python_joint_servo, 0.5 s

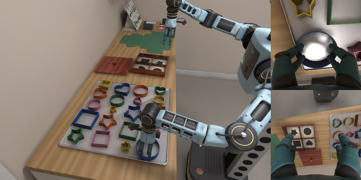R joints 96 30 -68 73 -93 115 134, 540 -179 1161, 0 0 -100, 0 100 0, 112, tips 19 -66 131, 19 66 131, -19 66 131, -19 -66 131. L joints 40 57 -37 77 -116 92 -82, 501 439 884, 0 0 -100, 0 -100 0, 64, tips 19 41 132, 19 -39 131, -19 -39 131, -19 40 131. Torso joints 729. Base. Camera 410 885 1589, 25 -74 -63, -95 -32 0
right.servo_j([1.671, 0.520, -1.182, 1.275, -1.617, 2.014, 2.333])
right.gripper.move(0.112)
right.move_thumb(0.019, -0.066, 0.131)
right.move_index(0.019, 0.066, 0.131)
right.move_middle(-0.019, 0.066, 0.131)
right.move_ring(-0.019, -0.066, 0.131)
left.servo_j([0.703, 0.991, -0.645, 1.349, -2.022, 1.605, -1.431])
left.gripper.move(0.064)
left.move_thumb(0.019, 0.041, 0.132)
left.move_index(0.019, -0.039, 0.131)
left.move_middle(-0.019, -0.039, 0.131)
left.move_ring(-0.019, 0.040, 0.131)
torso.move(0.729)
base.move(0.000, 0.000, 0.000)

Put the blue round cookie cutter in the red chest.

right.servo_j([1.671, 0.521, -1.182, 1.277, -1.617, 2.014, 2.334])
left.servo_j([0.761, 1.018, -0.629, 1.397, -1.994, 1.696, -1.410])
left.gripper.move(0.112)
left.move_thumb(0.021, 0.075, 0.123)
left.move_index(0.019, -0.086, 0.116)
left.move_middle(-0.019, -0.085, 0.116)
left.move_ring(-0.019, 0.085, 0.116)
